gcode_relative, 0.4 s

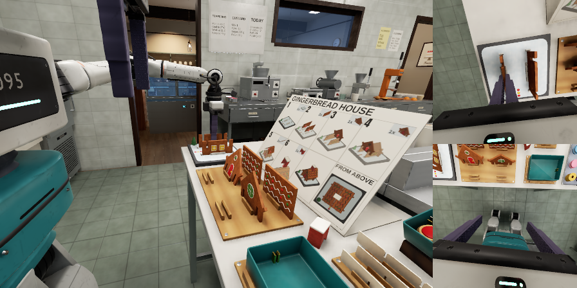R 303 35 1173, 0 0 -100, 0 -100 0, 128. L 505 514 924, 0 0 -100, 11 -99 0, 5. Camera 382 -320 1193, 15 93 -33, 99 -16 2

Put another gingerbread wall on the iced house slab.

T2 G91 G1 X-1.7 Y-0.3 Z-0.4 A0.0 B0.0 C0.0 S5.7
